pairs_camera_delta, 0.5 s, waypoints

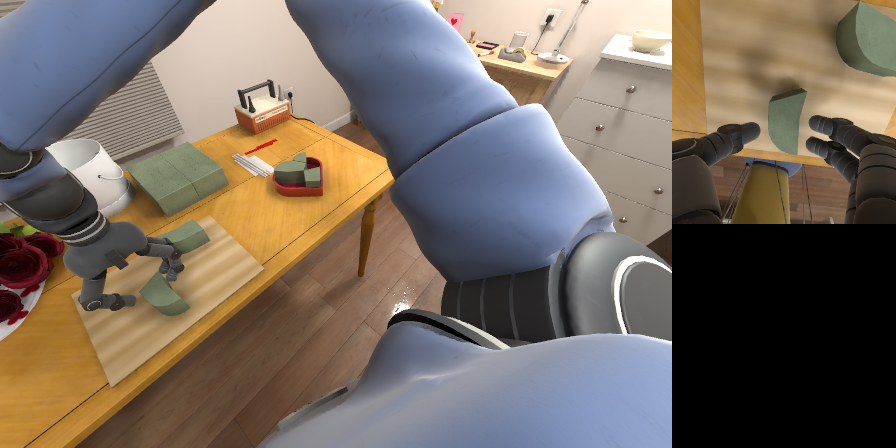R -392 130 546, 0 66 75, 61 -59 52, 58, tips 0 -41 167, 15 40 168, -15 40 168. Camera 1344, 0 -66 -75

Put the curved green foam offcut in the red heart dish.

position x=-1 y=+19 z=+21 rotation rx=+0.4 ry=-0.4 rz=+0.3 grip=+1 thumb thumb_x=+0 thumb_y=-1 thumb_z=+0 index index_x=+0 index_y=+0 index_z=+0 middle middle_x=+0 middle_y=+0 middle_z=+0
